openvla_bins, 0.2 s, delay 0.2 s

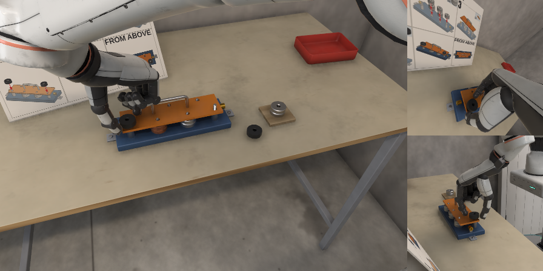R -166 -40 641, 1 70 71, 48 -63 61, 26, tips 22 33 177, 21 100 179, 9 61 105, -14 57 94, -30 56 85. Camera 507, 0 -70 -72

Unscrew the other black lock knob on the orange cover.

129 129 128 128 144 143 48 128 128 128 128 128 128 128 128 128 128 128 128 128 128 128
